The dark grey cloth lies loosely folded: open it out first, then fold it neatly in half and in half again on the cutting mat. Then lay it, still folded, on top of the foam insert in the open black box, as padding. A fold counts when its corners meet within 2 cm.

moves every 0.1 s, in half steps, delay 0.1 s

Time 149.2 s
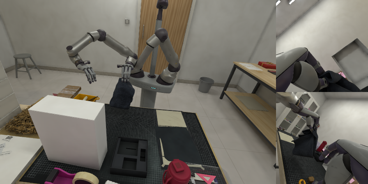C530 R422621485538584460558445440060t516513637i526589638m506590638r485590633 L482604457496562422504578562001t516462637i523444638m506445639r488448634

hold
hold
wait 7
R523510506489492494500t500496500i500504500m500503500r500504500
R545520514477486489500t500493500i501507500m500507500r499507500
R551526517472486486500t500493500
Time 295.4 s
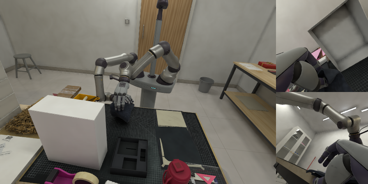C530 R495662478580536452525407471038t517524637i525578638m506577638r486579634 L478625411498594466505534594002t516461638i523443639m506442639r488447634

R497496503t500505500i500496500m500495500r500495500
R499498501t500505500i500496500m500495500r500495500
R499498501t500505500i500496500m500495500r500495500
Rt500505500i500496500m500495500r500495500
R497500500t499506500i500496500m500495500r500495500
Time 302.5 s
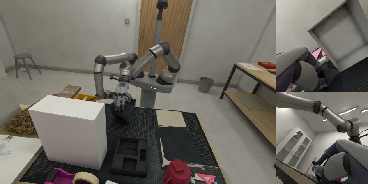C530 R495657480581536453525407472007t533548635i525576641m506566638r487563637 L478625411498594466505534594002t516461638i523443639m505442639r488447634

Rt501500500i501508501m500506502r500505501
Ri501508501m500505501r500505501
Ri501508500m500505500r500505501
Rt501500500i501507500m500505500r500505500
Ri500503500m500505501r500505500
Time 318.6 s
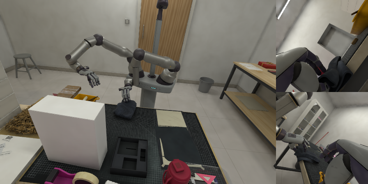C530 R422636498546583467567444452075t517506637i527597638m505597638r484598634 L486659479520557420525576560033t516473637i525423638m506423638r486424635

L499494496t500501500r500499499
L499494496i500501500
L499494496
hold
L499498499
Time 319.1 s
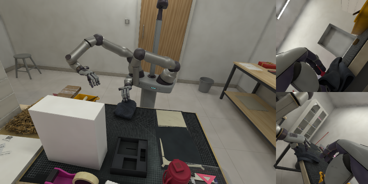C530 R422636498546583467567444452075t517506637i527597638m506597638r484598634 L486658478520557420525576560037t516475637i525423638m505422638r486422634

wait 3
Li500499500m500499500r500499500
L496498499500500503500t500506500i501493500m500493500r499493500
L490496496
L486496494499500501500
L486498494499500501500
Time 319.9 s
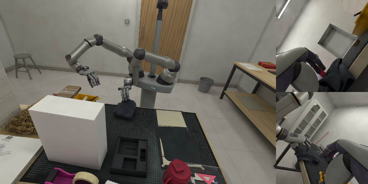C530 R422636498546583467567444452075t517506637i527597638m506597638r484598634 L485657478520557420524576560046t516479637i525417638m506417638r485416634

L489498494
L490498496
hold
hold
hold
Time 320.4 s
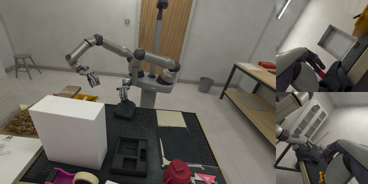C530 R422636498546583467567444452075t517506637i527597638m506597638r484598634 L482657476519557420524577560049t516481637i525416638m505415638r485415634

hold
L499500504500498500500t500506500i501495500m500495500r500495500
L497502508t500511500i501489500m500489500r499489500
L497504514t500510500
L497504517
L499504518
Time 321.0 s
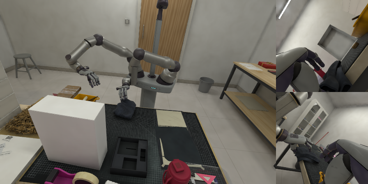C530 R422636498546583467567444452075t517506637i527597638m506597638r484598634 L481657479520556420523577560069t516491637i526406638m505405638r484405634

L499508518
L499512521
L500514520
L500516520
L501518518
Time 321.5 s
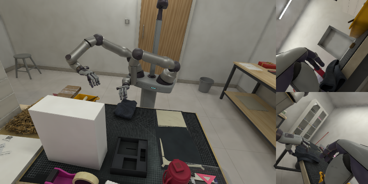C530 R422636498546583467567444452075t517506637i527597638m506597638r484598634 L481660484520556420523577560071t516492637i527405638m505405638r484404634

L503520517
L504518516
hold
hold
L500500500
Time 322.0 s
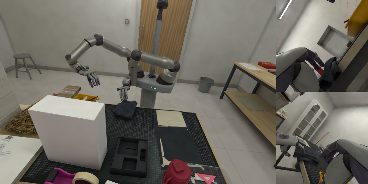C530 R422636498546583467567444452075t517506637i527597638m506597638r484598634 L482664488520556420523577560071t516492637i527405638m506405638r484404634

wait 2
L499494504t500495500i500504500m500503500r500504500
L496490507t500490500i499509500m500509500r501509500
L494486508t500487500i499512500m500512500r501512500
L496484510t500489500i499512500m500512500r501512500
L496482507t501496500i500502500m500501500r500505500
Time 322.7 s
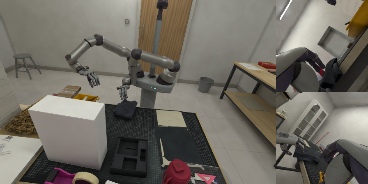C530 R422636498546583467567444452075t517506637i527597638m506597638r484598634 L481661489520556420523577560050t516482637i526415638m505415638r485414634

L496482504t500502500i500501500m500502500
L497486506t500498500i500502500m500503500r500502500
L499488504t500494499i500506499m500504499
L500492503t500499500i500502500m500502500
L500494503t500498500i500501500m500501500
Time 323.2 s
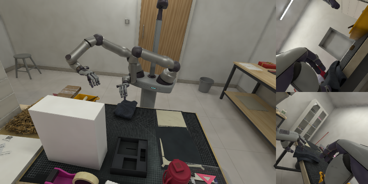C530 R422636498546583467567444452075t517506637i527597638m506597638r484598634 L480657490520556420523577560039t516476636i525421638m505420638r486420634

L500496503t501492499i500504500m500503500
L501500501t500498500i500501500m500501500
Lt500502500i500499500m500499500
hold
Lm500499500
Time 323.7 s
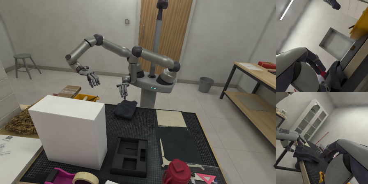C530 R422636498546583467567444452075t517506637i527597638m506597638r484598634 L481657491520556420523577560037t517475636i525422638m505421638r486420634

hold
Lt500504500i500496500m500497500r500497500
L504506499t500509500i501491500m500491500r499491500
L508514500501502501500t500513500i501488500m500488500r499487500
L507516499i501491500
L504510499500500500500
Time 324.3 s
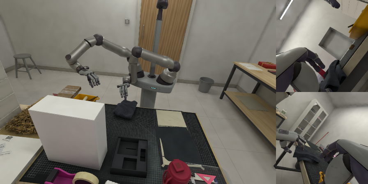C530 R422636498546583467567444452075t517506637i527597638m506597638r484598634 L482659491519557420523576560060t516486636i526411638m505410638r485409634

Lr500499500
hold
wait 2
L501512493
L504524484
L506528483
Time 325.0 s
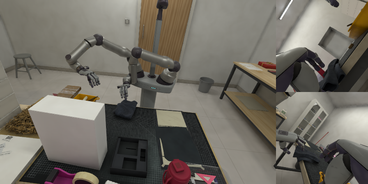C530 R422636498546583467567444452075t517506637i527597638m505597638r484598634 L482661490519557420523576560066t516490636i526408638m506408638r484407634

L506526483
L504520479
L504512473
L500504475
L497500480499500499500
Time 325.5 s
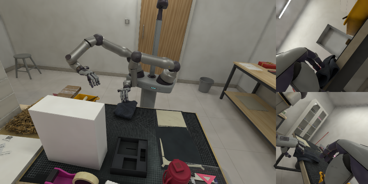C530 R422636498546583467567444452075t517506637i527597638m506597638r484598634 L483667485519557420523576560066t516490636i526408638m506408638r484407634

L497498489
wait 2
Li500499500
Lt500496500i500503500m500503500r500503500
L499494501t500494500i499505500m500505500r500505500
L497488503501500501500m500505500
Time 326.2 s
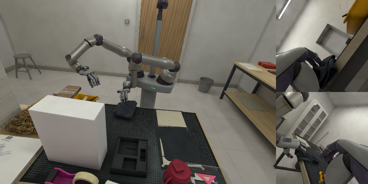C530 R422636498546583467567444452075t517506637i527597638m506597638r484598634 L483667482520556420524577560065t516489636i526408638m506408638r484408634

L496482504t500495500i500505500m500505500r500505500
L496480504t500496500i500505500m500505500r500505500
L497482503t500496500i500505500m500505500r500505500
L497482503t500497500i500505500m500505500r500505500
L499482504t500496500i500505500m500505500r500505500
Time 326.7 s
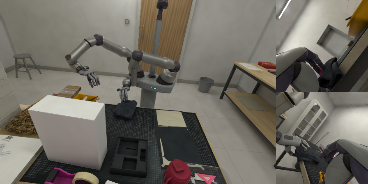C530 R422636498546583467567444452075t517506637i527597638m505597638r484598634 L482662483519557420523576560049t517482636i525416638m506417638r485416634

L499484504i500505500m500505500r500505500
L499488504t500496500i500504500m500505500r500505500
L499492501i500504500m500505500r500505500
L499496501t500496500i500504500m500505500r500505500
L500500503i500504500m500505500r500505500
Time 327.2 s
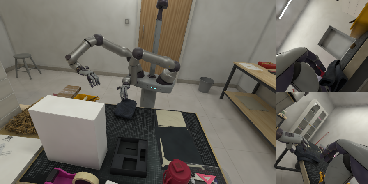C530 R422636498546583467567444452075t517506637i527597638m505597638r484598634 L482658484519557420524576560036t517477636i525424638m506425638r486423634

L499502504t500496500i500504500m500505500r500505500
L499502504t500496500i500504500m500505500r500505500
L497502506t500496500i500504500m500505500r500505500
L497504506t500496500i500504500m500505500r500505500
L499504504t500496500i500504500m500505500r500505500
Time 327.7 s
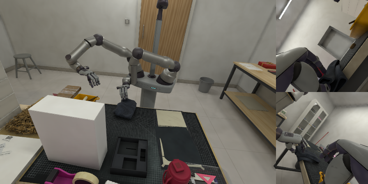C530 R422636498546583467567444452075t517506637i527597638m505597638r484598634 L481659485519557420523576560024t517472637i524430638m506432638r487431634

L499504504t500496500i500505500m500505500r500505500
L497504503t500496500i500505500m500505500r500505500
Lt500496500i500505500m500505500r500505500
Lt500496500i500505500m500505500r500505500
Lt499496500i500505500m500505500r500505500
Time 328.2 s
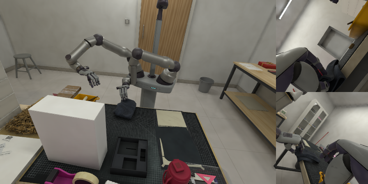C530 R422636498546583467567444452075t517506637i527597638m505597638r484598634 L481660486519557420523577560011t517466637i523437638m505440638r487439634

Lt499495500i500505500m500505500r500505500
Lt500495500i500505500m500505500r500505500
Lt500494500i499505500
Lt500496499i500505499m500502499
Lt501489497i500506498m500505497
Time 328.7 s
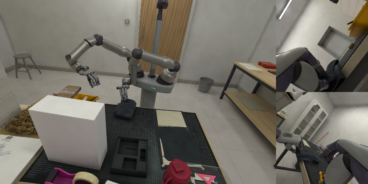C530 R422636498546583467567444452075t517506637i527597638m505597638r484598634 L481660486519557420523576560004t516464638i523443639m505445639r488447634

L499500501t501483495i499509497m500507497
L494496500t502478493i499511495m500508496
L490492499
L486490497i499511496
L482490496
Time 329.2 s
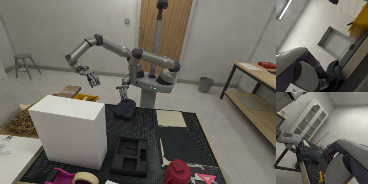C530 R422636498546583467567444452075t517506637i527597638m506597638r484598634 L480659485519557420523576560001t516462638i523444638m505445639r488447634

L482494493
L482498493
L484502493
L486502491
L489502491
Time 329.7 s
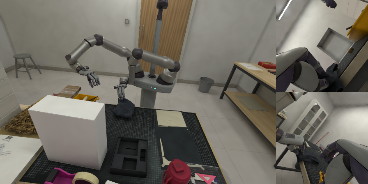C530 R422636498546583467567444452075t517506637i527597638m506597638r484598634 L475658484520557420523577560001t516462638i523445638m506445639r488447634

L492502494
L494502497
hold
hold
hold
L507494499
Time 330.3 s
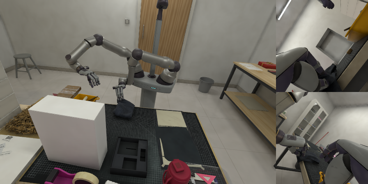C530 R422636498546583467567444452075t517506637i527597638m506597638r484598634 L473658482519557420523577560001t516462638i523445638m505445639r488447634

L513488499499498499500
L518486499
L523488497
L523492494
L521500496
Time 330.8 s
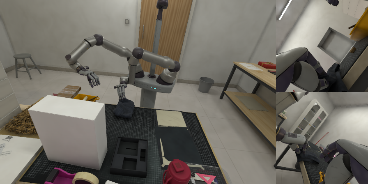C530 R422636498546583467567444452075t517506637i527597638m505597638r484598634 L477655482520556420523577560001t516462638i523445638m505445639r488447634

L517504497
L508508497
L501514499
L497516500
L493514501
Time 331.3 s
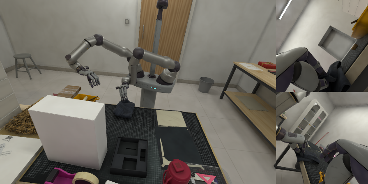C530 R422636498546583467567444452075t517506637i527597638m506597638r484598634 L480657481520556420523577560001t516462638i523445638m506445639r488447634

L490512501
L493510501
L496506501
L497502500
hold
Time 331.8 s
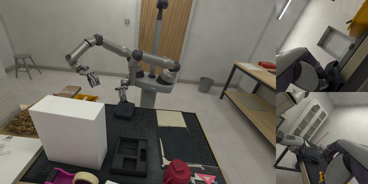C530 R422636498546583467567444452075t517506637i527597638m506597638r484598634 L478660482520556420523577560001t516462638i523445638m505445639r488447634

hold
R524498476500496500500
R550498454501490501500
R564498442500488503500
R565498438500488503500
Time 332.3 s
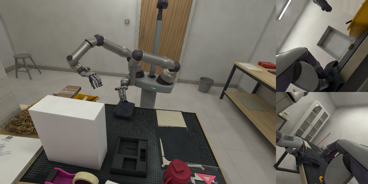C530 R429636492547583470570444455075t517506637i527597638m506597638r484598634 L478660482520556420523577560001t516462638i523445638m506445639r488447634

R568496435501486501500
R570496434501486501500
R570498437500488503500
R571498435500486503500
R568496435500486503500
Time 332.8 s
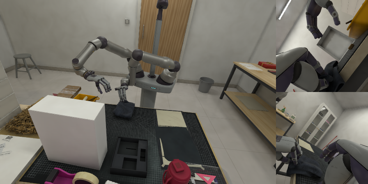C530 R449635475548584477576447464075t517506637i527597638m505597638r484598634 L478660482520556420523577560001t516462638i523445638m506445639r488447634

R570498437501486501500
R571500441500488500500
R575502442500492500500
R578504451500496500500
R581508456
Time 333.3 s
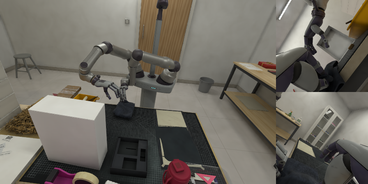C530 R469635458549585483581448472075t517506637i527597638m505597638r484598634 L478660482520556420523577560001t516462638i523445638m505445639r488447634

R572512465
R561516473
R541524482
R520532489
R506530494
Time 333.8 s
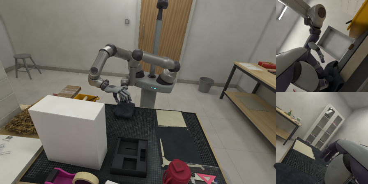C530 R485640451549585483581448472075t517506637i527597638m505597638r484598634 L478660482520556420523577560001t516462638i523445638m505445639r488447634

R501524496
R500518497
R500516497
hold
hold
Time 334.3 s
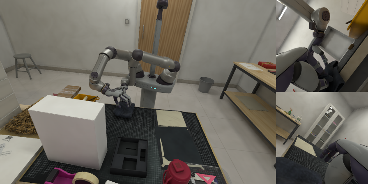C530 R485646450550585483581448472075t517506637i527597638m506597638r484598634 L478660482520556420523577560001t516462638i523445638m505445639r488447634

hold
hold
R500504500 L500498500
R499508499499500501500 L499496501501502501500
R499508496 L500496500
R499506493 L503498500
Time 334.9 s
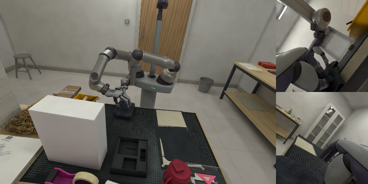C530 R485647450549585483581448473075t517506637i527597638m506597638r484598634 L478659482519557420523577560001t516462638i523445638m506445639r488447634

R500504492 L504500499
R500502489 L506500500
R500500489 L506500500
R500500489 L504502499
R499500490 L504502499
